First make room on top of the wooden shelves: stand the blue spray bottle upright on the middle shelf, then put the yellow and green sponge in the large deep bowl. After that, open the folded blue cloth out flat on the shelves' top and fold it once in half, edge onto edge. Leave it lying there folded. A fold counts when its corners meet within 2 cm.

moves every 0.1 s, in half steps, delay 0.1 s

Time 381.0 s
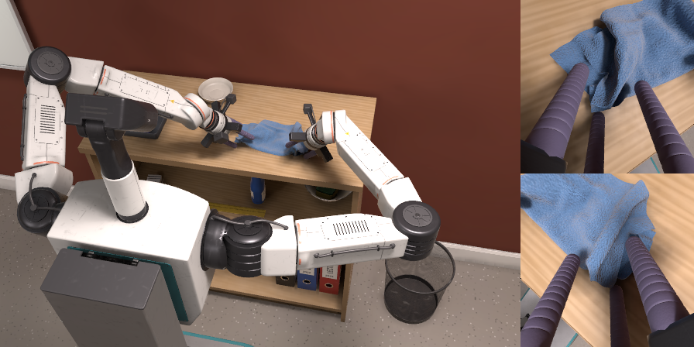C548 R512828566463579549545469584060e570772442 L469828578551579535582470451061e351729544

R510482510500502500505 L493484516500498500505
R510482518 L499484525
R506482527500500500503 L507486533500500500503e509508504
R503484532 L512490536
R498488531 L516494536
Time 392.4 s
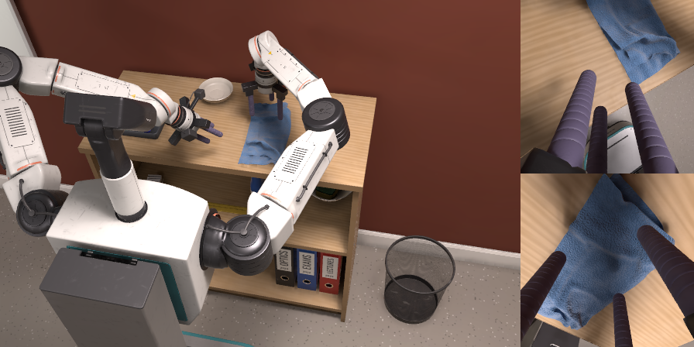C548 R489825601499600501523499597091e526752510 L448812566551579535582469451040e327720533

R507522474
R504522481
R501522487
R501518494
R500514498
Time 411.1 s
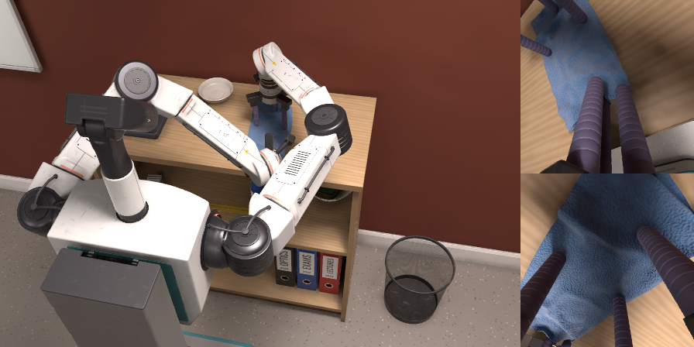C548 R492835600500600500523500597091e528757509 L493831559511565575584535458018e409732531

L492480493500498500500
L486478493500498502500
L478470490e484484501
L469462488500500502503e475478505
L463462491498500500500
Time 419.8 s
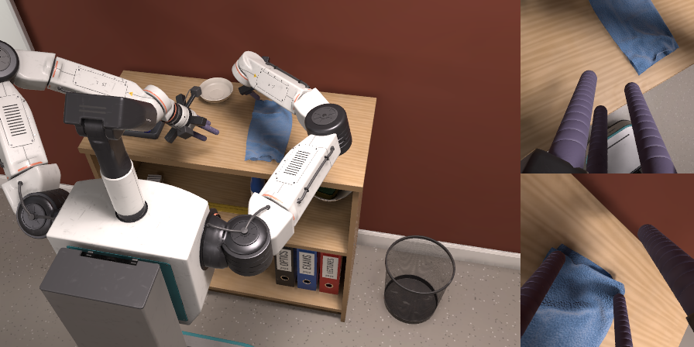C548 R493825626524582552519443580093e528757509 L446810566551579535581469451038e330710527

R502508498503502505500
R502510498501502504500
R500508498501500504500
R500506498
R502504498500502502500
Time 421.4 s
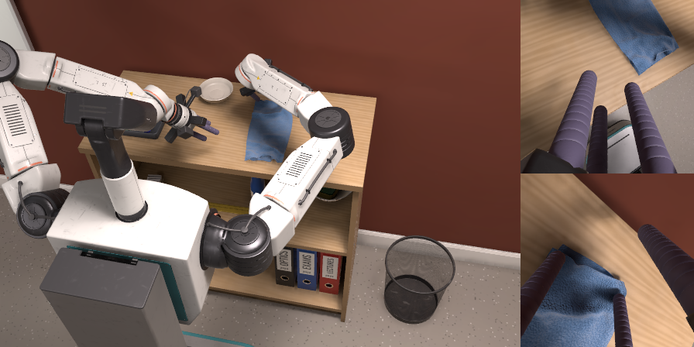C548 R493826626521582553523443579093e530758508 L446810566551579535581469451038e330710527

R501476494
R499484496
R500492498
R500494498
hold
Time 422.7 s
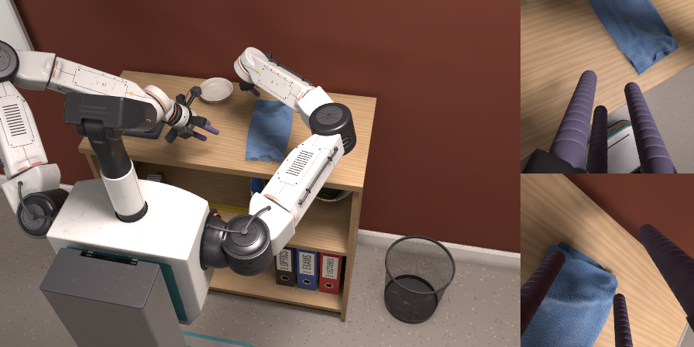C548 R493820625522582553522443579093e530755507 L446810566551579535581469451038e330710527

R509482484500500500507 L491494496500500500513
R517468474e521494483 L486490493
R523458464502498500504 L481484490500500500525
R533454452500498502500 L475482487
R538456439498496502500 L471480488500500500511
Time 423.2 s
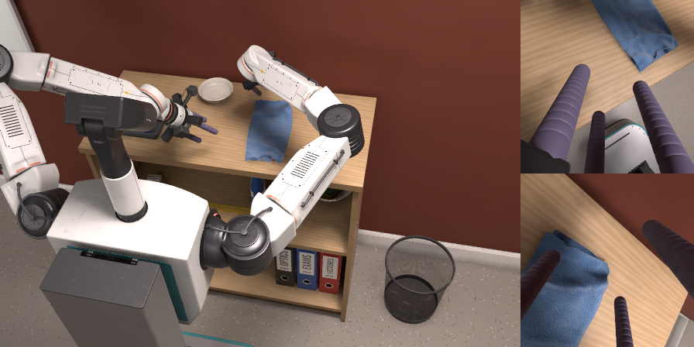C548 R497814620522581554522442579104e536752503 L443808565551579534581469451064e326710525

R542462430501494504500 L471478488
R545470423501494506503 L471478488500500500512
R548476418499494506500 L471478488
R548478416499492506500 L471480488500500500511
R548480416499492506500 L471478490
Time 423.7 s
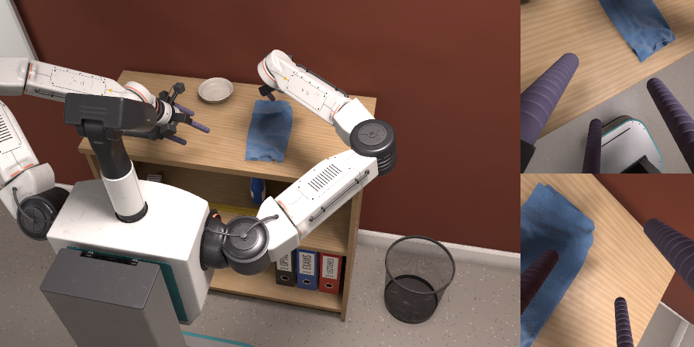C548 R509805600516582556520442579107e554749483 L435802562551578535581468451087e316709518

R548480418499492506500 L471480490498500502508e468510482
R548478418499492506500 L473482489e472510485
R548480416499492506503 L478484490500500500503e477508487
R548478416499492506500 L484488493e484506491
R548480418499492506500 L489494494e493504495
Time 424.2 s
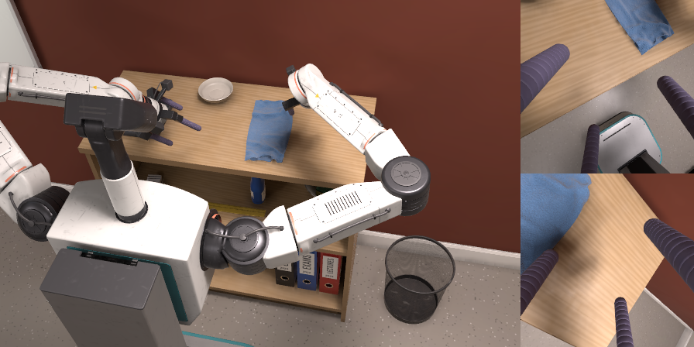C548 R523799578507582557517443580107e567752455 L428797560551579534581468451110e307711512

R542482428499492506500 L493496497e500502500
R534484438499494506500 Le502500502
R525488456499496504500
R515492472
R505494487500498500500
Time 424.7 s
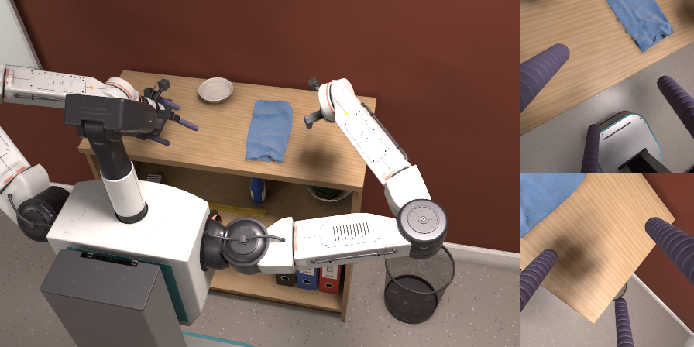C548 R534795560499582558515443581110e571758433 L426796559551579534581468451110e305712511

hold
hold
hold
hold
hold
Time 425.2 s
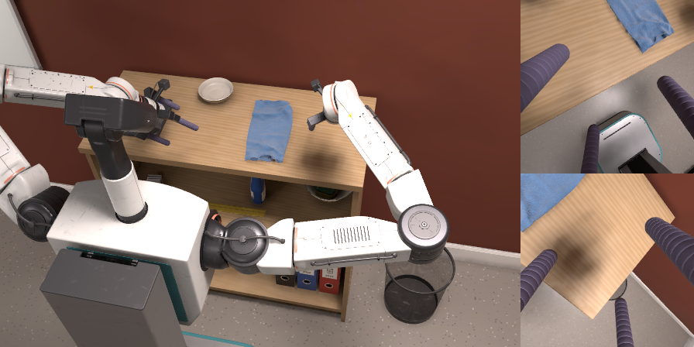C548 R535794558498582558514443581110e571758431 L426796559551579534581468451110e305712511

hold
hold
R500498498
hold
hold
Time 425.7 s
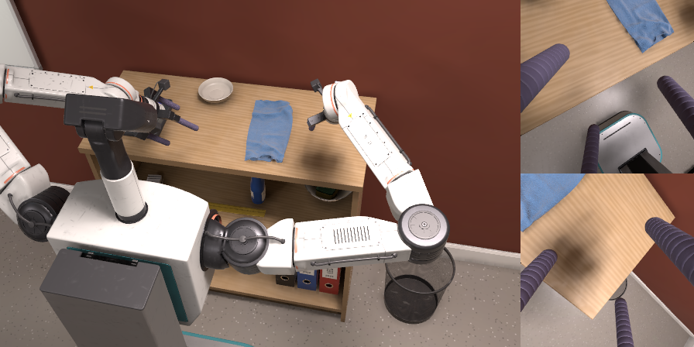C548 R535794558498582558514443581110e571758431 L426796559551579534581468451110e305712511

done
